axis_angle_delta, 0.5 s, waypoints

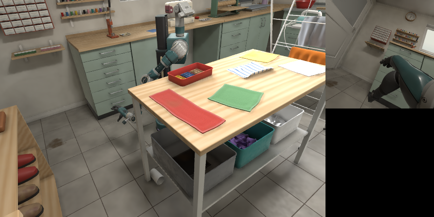R -473 -369 451, -82 22 -53, -45 34 83, 96, tips 15 -12 123, 21 106 124, 4 106 125, -13 107 122, -28 104 102. Camera 283 -1646 1379, -21 82 -54, 98 21 -6

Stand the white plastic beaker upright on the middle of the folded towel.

position: 0.1 0.0 -12.9; rotation: -0.80 -0.40 0.45 0.1; thumb: 0.0 -0.1 0.0; index: 0.0 -0.1 0.0; middle: 0.0 0.0 0.0; ring: 0.0 -0.1 0.0; little: 0.0 0.0 0.0
